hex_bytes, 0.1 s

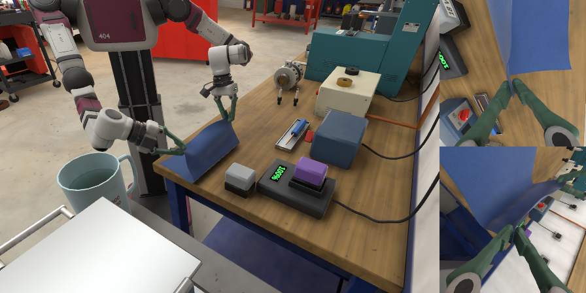R -115 464 620, 84 52 16, 47 -84 27, 2. L 34 461 800, 17 96 -20, -81 25 54, 2. Camera 1453, 0 59 81, 100 0 0

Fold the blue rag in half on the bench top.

8577A97F8808825813FFF7FB86982581F800803FED
